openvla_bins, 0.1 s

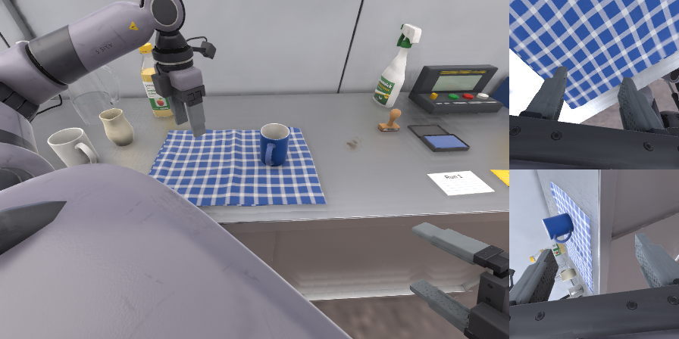R 254 138 325, -31 -21 93, 17 95 28, 94. L -145 -102 485, 0 74 68, 71 48 -52, 62. Head 42 43. Camera 414, 0 -73 -68

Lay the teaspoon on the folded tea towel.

128 128 128 128 128 128 254 111 133 125 128 135 135 155 128 128
